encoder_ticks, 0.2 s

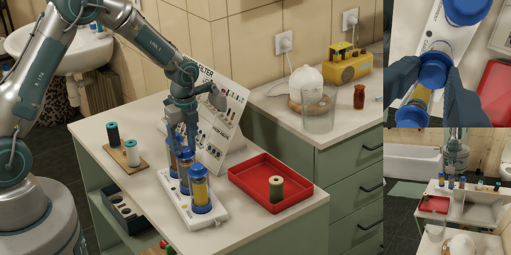R joints -27 35 107 0 38 95, 501 237 962, -1 0 -100, 93 36 0, 37. Torso joints 245. Base. Camera 394 -1164 1838, 7 86 -50, 99 -14 -10
1746,2441,3269,2051,2483,3133,37,245,0,0,2048

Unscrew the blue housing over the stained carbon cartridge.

1744,2441,3269,2049,2481,3108,27,245,0,0,2048
